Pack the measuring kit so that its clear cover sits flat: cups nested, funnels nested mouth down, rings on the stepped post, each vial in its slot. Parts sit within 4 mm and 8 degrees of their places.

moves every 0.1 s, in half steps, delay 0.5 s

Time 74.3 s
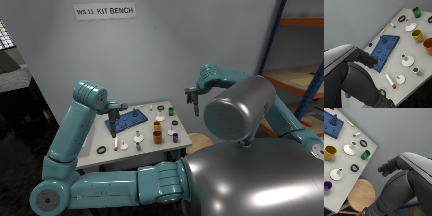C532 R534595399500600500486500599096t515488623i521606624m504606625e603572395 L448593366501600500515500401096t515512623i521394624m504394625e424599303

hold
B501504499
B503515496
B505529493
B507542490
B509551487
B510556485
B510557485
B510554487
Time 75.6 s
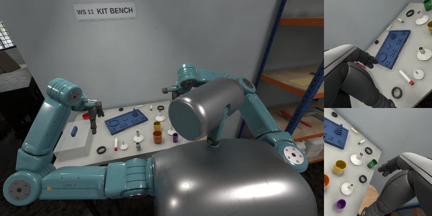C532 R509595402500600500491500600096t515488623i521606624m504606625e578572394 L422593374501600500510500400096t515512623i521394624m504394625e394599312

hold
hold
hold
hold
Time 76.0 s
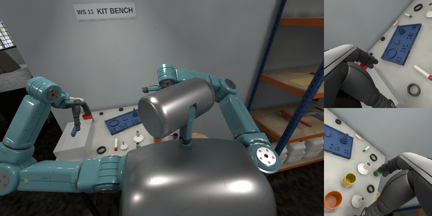C532 R495596404500600500494500600096t515488623i521606624m504606625e564572394 L407593379501600500507500400096t515512623i521394624m504394625e378599318

hold
hold
R506500500 L498500504t500496501i500505501m500505500
R513500499e516492498 L494502510500498500500t500490501i500510501m500511500
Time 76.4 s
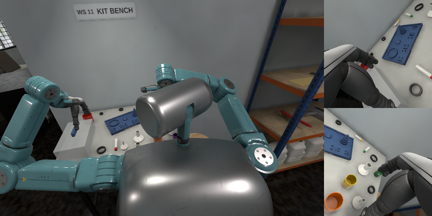C532 R495595404500600500494500600096t515488623i521606624m504606625e564572395 L407592379501600500507500400096t515512623i521394624m504394625e378599318

R518500499e524484495 L490504518500496500500t500493502i500504501m500504500
R522500498e528484494 L486506524500494500500t500481503i500511502m500507500
R538502496e549480492 L479506535500492500500t500497500i500504500m500503500
R558504496e571472486 L476508546500490500500t500492501i500506501m500504500
R580502496e593466474 L468510560500486500500t501480499i499513500m500508500
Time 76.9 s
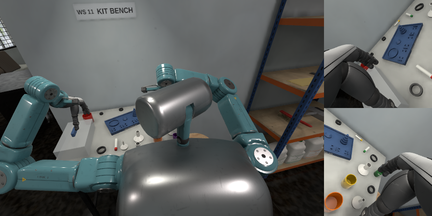C532 R497595404500600500494500600096t515488623i521606624m504606625e566572394 L406593380501600500507500400093t515507624i521400625m504399625e378599318

R596500494e609464461 L462512571502484501500t500504498i500498499m500501500
R604502494e615480459 L458518580502484501500t500499500i500501500m500503500
R608500491 L455518581502482501500t499514498i501491499m500497500
R610502490 L455518581502482501500
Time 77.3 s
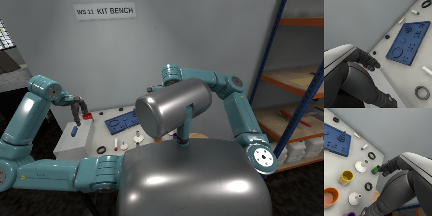C532 R505596403500600501494499600096t515488623i521606624m504606625e576567392 L402594387501600500513500401076t515497626i521408626m504405625e378595318

R612502492e605532461 L457518584502482501500i500496499
R611502494 L458514580502480501500
R609502493 L457512577502480501500
R609504493 L456514579502482501500
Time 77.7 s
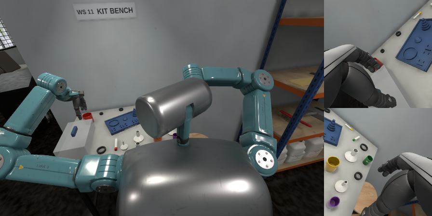C532 R526596402499600501494499600096t515488623i521606624m504606625e600563385 L394597403501600500525499403070t515494626i521410627m504408625e380584319

R609504493 L455514581502482501500
R611502494 L455514581504482502500
R610502496 L457516582504482502500
R608504495 L459522578502482501500
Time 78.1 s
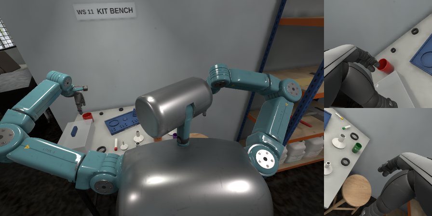C532 R550597400499600501494499600096t515488623i521606624m504606625e622572375 L384601420501600499538499408079t515500624i521406626m504406625e385572328

R606504494 L460528570502484501500
R600504494 L469538559502486501500
R588502496 L478546547502490501500
R572502498 L484554534502494501500
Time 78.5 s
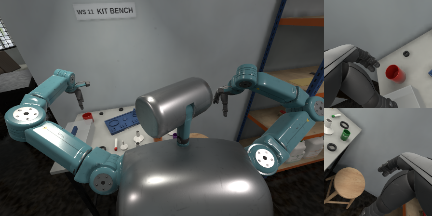C532 R574597399499600501494499600096t515488623i521606624m504606625e638584360 L375604437501600500550499413079t515500624i521406626m504406625e393567344

R555502497 L487558521502496501500
R534502497 L494556510
R518500499 L498548504
R513500501 L500538500
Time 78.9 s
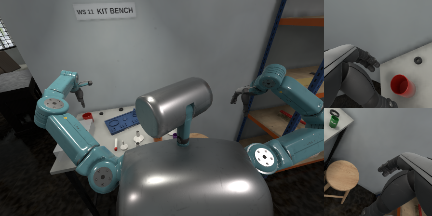C532 R595598397499600500494500600096t515488623i521606624m504606625e647594343 L368612450501600500558499419079t515500624i521406626m504406625e399571360

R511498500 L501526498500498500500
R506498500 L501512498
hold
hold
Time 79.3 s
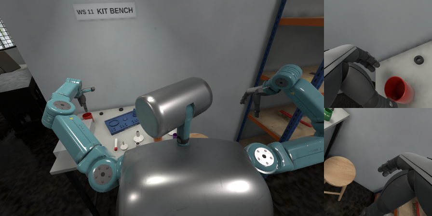C532 R603599397500600500494500600096t515488623i521606624m504606625e648597337 L367623453501600500560500420079t515500624i521406626m504406625e398575362

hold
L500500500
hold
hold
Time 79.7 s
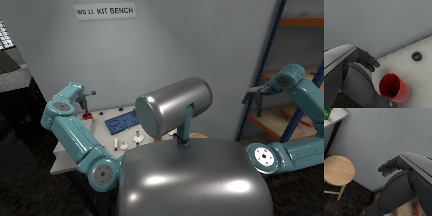C532 R605598397500600500494500600096t515488623i521606624m504606625e648598337 L367627453500600500560500420079t515500624i521406626m504406625e398576362

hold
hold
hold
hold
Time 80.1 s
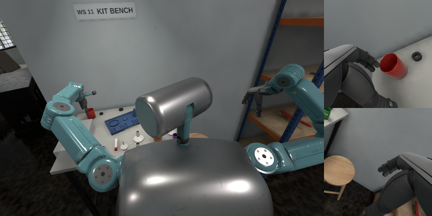C532 R605598397500600500494500600096t515488623i521606624m504606625e648598337 L367627453500600500560500420079t515500624i521406626m504406625e398576362

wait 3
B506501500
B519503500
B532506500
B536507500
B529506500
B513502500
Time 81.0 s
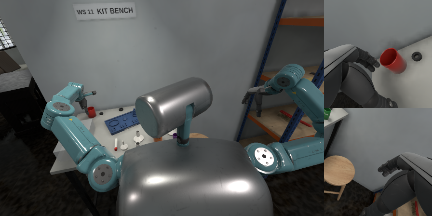C532 R605598398500600500494500600096t515488623i521606624m504606625e648597338 L367626453500600501560500420079t515500624i521406626m504406625e398576363

R502498494
hold
hold
hold
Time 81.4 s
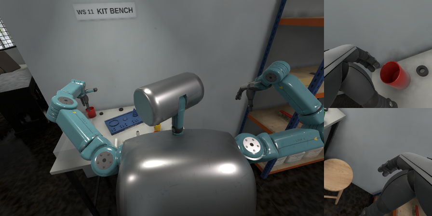C532 R601599412500600500494500600096t515488623i521606624m504606625e644598351 L363627468501600500560500420079t515500624i521406626m504406625e394576377

hold
hold
L499504508500490500500
L497510518500478500500
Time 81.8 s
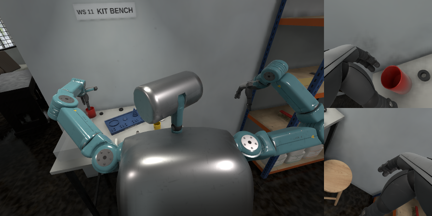C532 R601598412500600500494500600096t515488623i521606624m504606625e645598351 L363626467501600500560500420079t515500624i521406626m504406625e394576377

L496516524500472500500
L496522526500470500500
L496528520500476500500
L500532511499484502500
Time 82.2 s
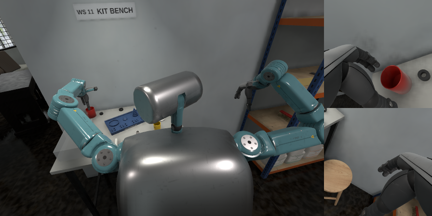C532 R601598412500600500494500600096t515488623i521606624m504606625e645598351 L363627468501600501562500422079t515500624i521406626m504406625e395576378

L498534504
L498534499
L498530499
L500524500
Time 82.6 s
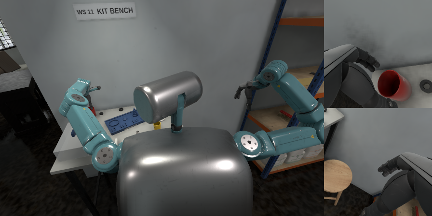C532 R601598412500600500494500600096t515488623i521606624m504606625e644598352 L362631473501600500577500436079t515500624i521406626m504406625e401580387

L500514500
hold
hold
hold
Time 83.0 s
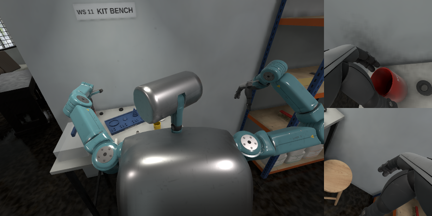C532 R601598412500600500494500600096t515488623i521606624m504606625e644598352 L362638473500600500579500438079t515500624i521406626m504406625e402583388

Lt501494500i500504500m500505500
hold
Lt500494500i500504500m500505500
Lt500494500i500504500m500505500
Lt500495500i500504500m500505500
Lt500495500i500504500m500505500
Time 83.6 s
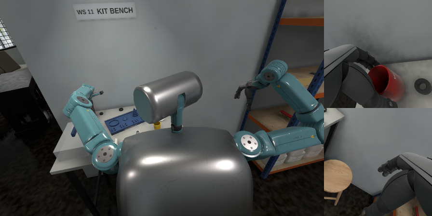C532 R601598412500600500494500600096t515488623i521606624m504606625e644598352 L362640473500600500579500438077t515499624i521407626m504407625e401583388

Lt500495500i500504500m500505500
Lt500495500i500504500m500505500
Lt500496500i500505500m500505500
Lt500501500i500505500m500500499
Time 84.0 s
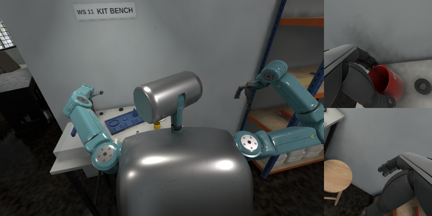C532 R601598412500600500494500600096t515488623i521606624m504606625e644598352 L362640473500600500579500438063t515491624i521412626m504414625e401583388

Lt500499500i501500500m500501500
Lt500493500i500502500m500502500
Lt500487499i500505499m500504499
Lt501485499i499508499m500505499
hold
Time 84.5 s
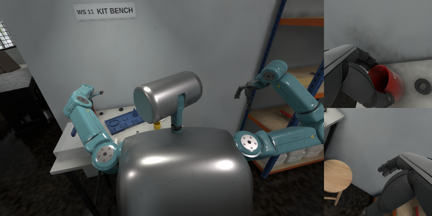C532 R601598412500600500494500600096t515488623i521606624m504606625e644598352 L362640473500600500579500438056t515489624i521418626m504418625e401583388

L499494502m500506499
L499486502i500508499
L500474500
L504462495500502500500
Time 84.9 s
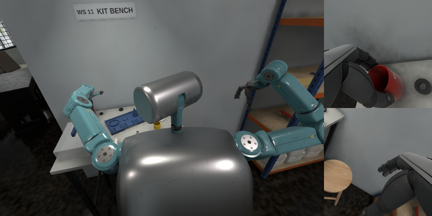C532 R601598412500600500494500600096t515488623i521606624m504606625e644598352 L362640473500600500579500438054t515487624i521418625m504418625e401583388

L509460489500508500500
L517466479500516500500
L521474476501518498500
L517480479501516498500
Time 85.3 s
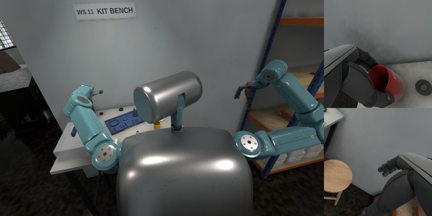C532 R601598412500600500494500600096t515488623i521606624m504606625e644598352 L362637473500600500579500438053t515487625i521418625m504419625e402583388

L512488488500510500500
hold
L501500498
hold
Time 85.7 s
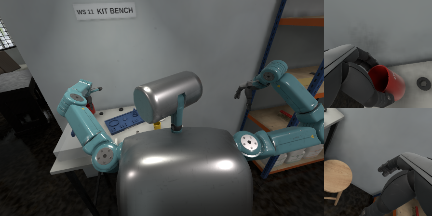C532 R601598412500600500494500600096t515488623i521606624m504606625e644598352 L365630470500600501572500431053t515487625i521418625m504419625e398576381

hold
hold
B499499500
B496493500
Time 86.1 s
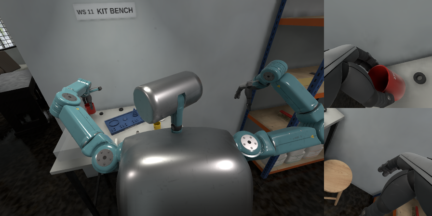C532 R601598412500600500494500600096t515488623i521606624m504606625e644598352 L366628468500600501569500428053t515487625i521418625m504419625e396574378

B490482500
B483470500
B477459500
B473453500
B471450500
B472452500
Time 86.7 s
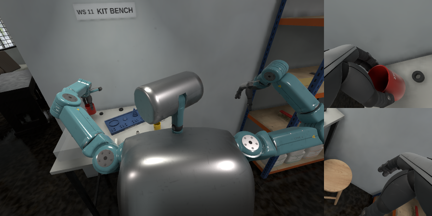C532 R604598410500600500494500600096t515488623i521606624m504606625e648598350 L370629466501600500569500428053t515487625i521418625m504419625e400574376

B476457500
B481465500
B486476500
B493489500
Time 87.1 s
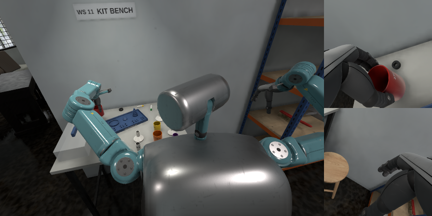C532 R626598400500600500494500600096t515488623i521606624m504606625e669598340 L391628456500600501569500428053t515487625i521418625m504419625e421574366

hold
hold
hold
hold
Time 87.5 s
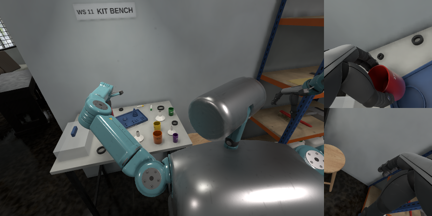C532 R643599392500600500494500600096t515488623i521606624m504606625e685598331 L408628448500600501569501428053t515487625i521418625m504419625e437574358

hold
hold
L506504496500506500500
L513506490497514501500
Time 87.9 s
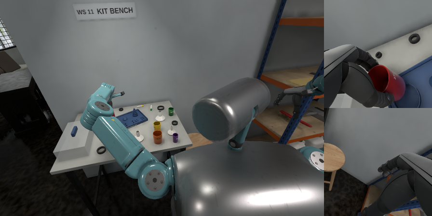C532 R642598392500600500494500600096t515488623i521606624m504606625e686598331 L408629448500600501569500428053t515487625i521418625m504419625e437574358

L516510487497518501500
L518514488498520499500
L515516491498516499500
L511516494498512499500
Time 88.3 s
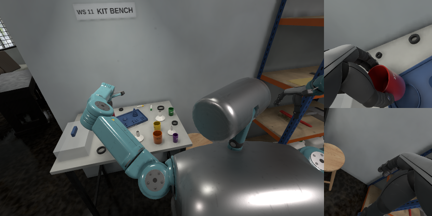C532 R643598392500600500494500600096t515488623i521606624m504606625e686598331 L408629447500600501568500427053t515487625i521418625m504419625e437574357

L505516498
L501514498
L500510500
hold
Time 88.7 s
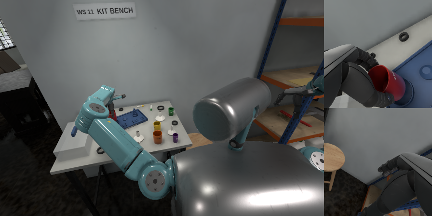C532 R643598392500600500494500600096t515488623i521606624m504606625e686598331 L412631445500600499558499419053t515487625i521418625m504419625e434574354

hold
hold
Lt500486498i499508500m501506499
hold
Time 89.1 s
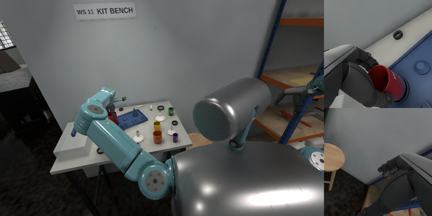C532 R643598392500600500494500600096t515488623i521606624m504606625e686598331 L412634444500600498556499417053t515487625i521418625m504419625e433575353

L498502499
L496504498
L498508499
L500512500
L500512500
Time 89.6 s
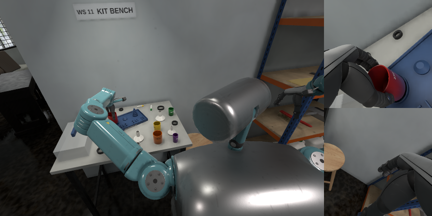C532 R643598392500600500494500600096t515488623i521606624m504606625e686598331 L412634445500600498556499417053t515487624i521418625m504419625e434575353

L498510499
L498506499499500502500
hold
hold
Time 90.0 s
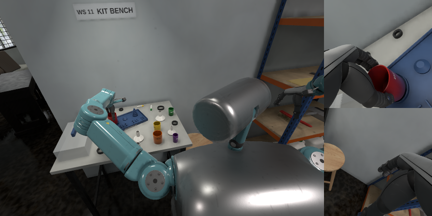C532 R643598392500600500494500600096t515488623i521606624m504606625e686598331 L412636445500600498556499417053t515487624i521418625m505419625e433576353

Lt500490499i500506500m500505499
Lt500496500i500502500m500502500
Lt500501500i500499500m500499500
Lt500501500i500499500m500499500
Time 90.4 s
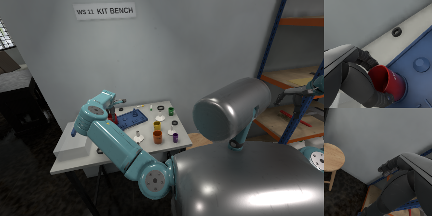C532 R643598392500600500494500600096t515488623i521606624m504606625e686598331 L412637444499600498556499417053t515487624i521418625m505419625e433576354

Lt500502500i500498500m500498500
Lt500502500i500497500m500497500
Lt500506500i500494500m500494500
Lt500509500i500492500m500491500
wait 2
Lm500499500
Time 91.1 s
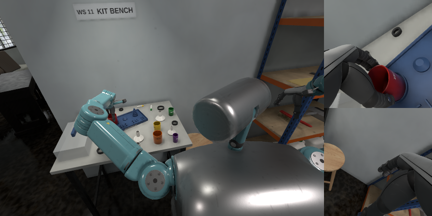C532 R643598392500600500494500600096t515488623i521606624m504606625e686598331 L412637444499600498556499417059t515490624i521416626m504416625e433576354

hold
hold
L500492500
L500482500501500498500
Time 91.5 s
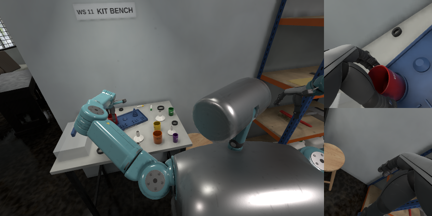C532 R643598392500600500494500600096t515488623i521606624m504606625e686598331 L412637444499600498556499417076t515499624i521408626m504407625e433576354

L501468498503500499500
L502460496503502499500
L506454492503504499500
L510450487503508499500
L517454479502516501500
L522460472500520500500
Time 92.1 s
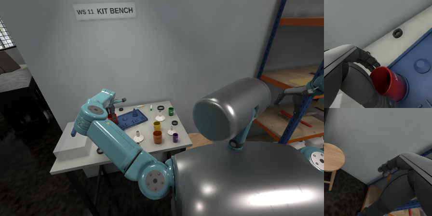C532 R643598392500600500494500600096t515488623i521606624m504606625e686598331 L412634444500600499556499417076t515499624i521408626m504407625e433575353

L522468474500518500500
L518476482498514499500
L512488492498508499500
hold
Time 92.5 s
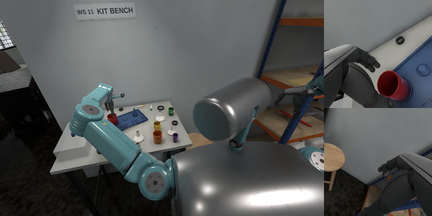C532 R643598392500600500494500600096t515488623i521606624m504606625e686598331 L414624442500600501550501413076t515499624i521408626m504407625e432572347

L500500500
hold
hold
hold
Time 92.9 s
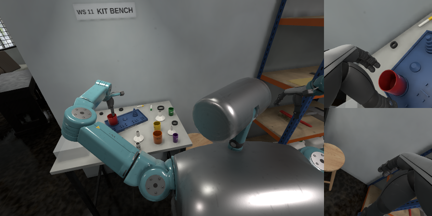C532 R643598392500600500494500600096t515488623i521606624m504606625e686598331 L418618438500600500541500409076t515499624i521408626m504407625e429571342

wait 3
L498500499
L495498496
L490496492
L487494484
L481492477501498498500e492496477
L477490471501496498500
L475488466
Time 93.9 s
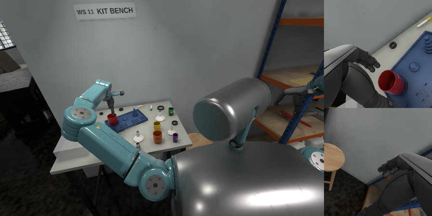C532 R643598392500600500494500600096t515488623i521606624m504606625e686598331 L418618437500600500541500409076t515499624i521408626m504407625e429571342

L474490459499496497500e486502462
L473494454500496496500
L475496451500498496500e484506454
L477502447499498493500
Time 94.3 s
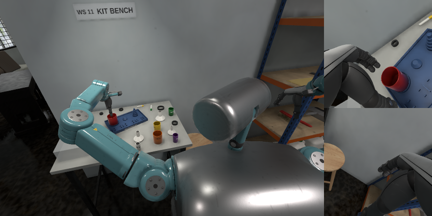C532 R643598392500600500494500600096t515488623i521606624m504606625e686597331 L414617434501600501542500409076t515499624i521408626m504407625e427571338

L483506447499500491500e485518453
L491512449500502489500
L500516452500504489500e484530454
L508522456499506487500
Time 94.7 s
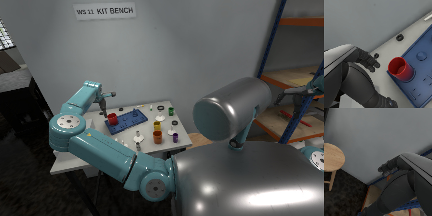C532 R643598391500600500494500600096t515488623i521606624m504606625e686597331 L409615425503600501544500410076t515499624i521408626m504407625e424572329

L520526463500510485500e485540468
L531530472500514485500
L545528480500518485500
L557526487502522486500
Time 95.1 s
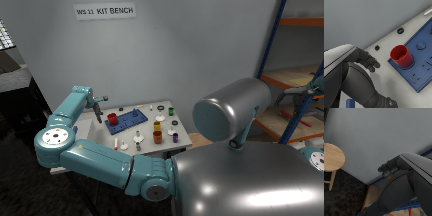C532 R643599392500600500494500600096t515488623i521606624m504606625e686598331 L406617414510600501543497410076t515499624i521408626m504407625e420578318

L567522495502526486500e492550499
L577516502504530486500e493554512
L586512506505534489500
L594504509506536492500
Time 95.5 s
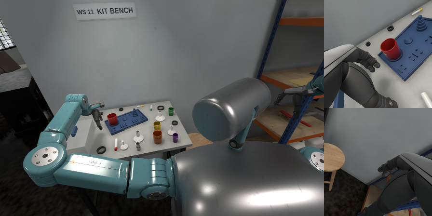C532 R643598392500600500494500600096t515488623i521606624m504606625e686598331 L412622406520598501535493407076t515499624i521408626m504407625e417589312

L598496510506538496500e499548539
L598490508507538499500e502532542
L601482507508540501500e505520545
L600480505509540504500e506516548
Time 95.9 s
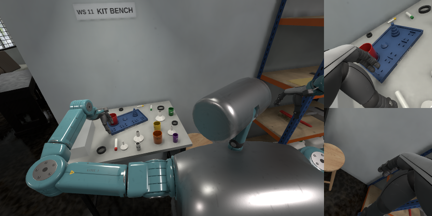C532 R643598392500600500494500600096t515488623i521606624m504606625e686598331 L427626406530595498515493401076t515499624i521408626m504407625e416599313

L592476502510540506500e508508549
L588474497510538508500e510502550
L581472493509536510500e511494546
L574476488508534512500e510488543
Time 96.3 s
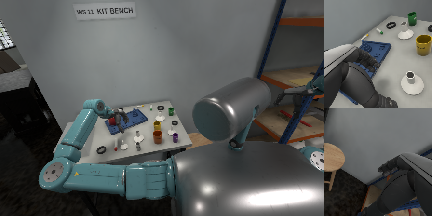C532 R643598391500600500494500600096t515488623i521606624m504606625e686597331 L448625407530595494487498401076t515499624i521408626m504407625e416607322

L566478488510530513500
L557480487510528513500e511486535
L549480486508526512500e512478529
L541484485505522513500
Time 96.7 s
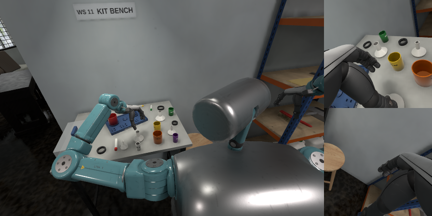C532 R643598392500600500494500600096t515488623i521606624m504606625e686597331 L468620407523597493459503409076t515499624i521408626m504407625e418607333

L535490489506518511500e510482522
L527492492505514509500
L519490491503510508500
L513496495502508505500e503490508
